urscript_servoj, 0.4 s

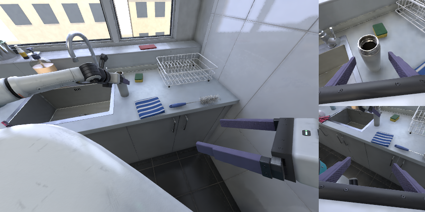R joints 47 38 -30 136 -94 82 12, 349 -16 233, 14 76 -63, 93 -32 -18, 128. L joints -42 83 34 114 -139 54 61, 507 552 122, 68 33 -66, 43 -90 0, 100. Torso joints 330. Camera 139 41 501, 60 36 -72, 51 -86 0
servoj([0.8143, 0.6620, -0.5245, 2.3677, -1.6480, 1.4339, 0.2031]) # right
rq_move(0) # right
servoj([-0.7335, 1.4492, 0.5935, 1.9842, -2.4339, 0.9450, 1.0656]) # left
rq_move(56) # left
set_torso([0.330])

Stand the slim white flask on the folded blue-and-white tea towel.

servoj([-0.8147, 1.6826, 0.4484, 1.7926, -2.4679, 0.7095, 1.2920]) # left
rq_move(135) # left
